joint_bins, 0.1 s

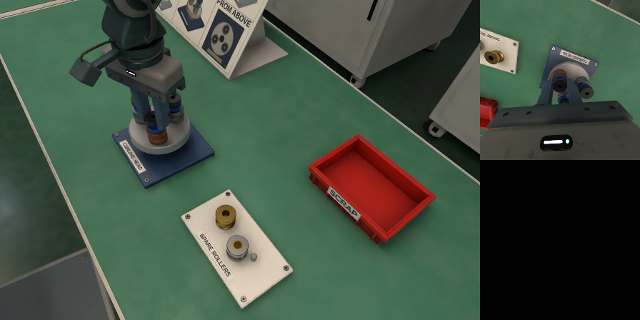R joints 23 19 27 117 -13 46 -19, 487 0 116, 0 0 -100, -51 86 0, 27. Torso joints 479. Base. Camera 398 -411 528, 33 51 -79, 87 -48 5

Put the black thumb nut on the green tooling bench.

133 129 134 128 125 128 102 52 128 128 128 128
